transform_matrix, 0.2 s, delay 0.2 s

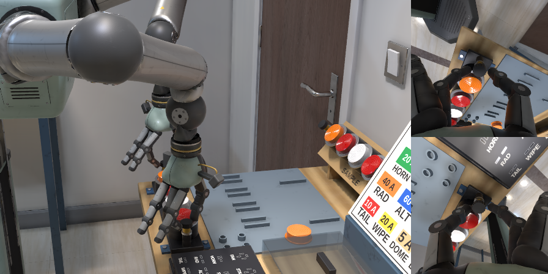R 373 -295 76, -1 0 -100, -73 -69 0, 30, tips 0 -25 145, 23 101 131, 0 23 147, -23 101 131. L 342 7 75, 0 0 -100, 89 46 0, 30, tips 0 25 145, 23 -100 131, 0 -23 147, -23 -102 129. Base. Camera 305 -1280 646, 10 92 -37, 99 -11 1
right matrix: 0.686 -0.727 -0.006 0.373 -0.727 -0.686 0.003 -0.295 -0.006 0.002 -1.000 0.076; gripper: 0.030; thumb: 0.000 -0.025 0.145; index: 0.023 0.101 0.131; middle: 0.000 0.023 0.147; ring: -0.023 0.101 0.131
left matrix: -0.457 0.889 -0.004 0.342 0.889 0.457 -0.001 0.007 0.001 -0.004 -1.000 0.075; gripper: 0.030; thumb: 0.000 0.025 0.145; index: 0.023 -0.100 0.131; middle: 0.000 -0.023 0.147; ring: -0.023 -0.102 0.129
base: 0.000 0.000 0.000

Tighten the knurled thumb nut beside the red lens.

right matrix: 0.996 0.086 -0.001 0.374 0.086 -0.996 0.001 -0.296 -0.001 -0.001 -1.000 0.075; gripper: 0.031; index: 0.023 0.103 0.130; ring: -0.023 0.104 0.128
left matrix: -0.976 0.218 -0.004 0.343 0.218 0.976 -0.002 0.006 0.003 -0.003 -1.000 0.075; index: 0.023 -0.102 0.130; ring: -0.023 -0.103 0.129
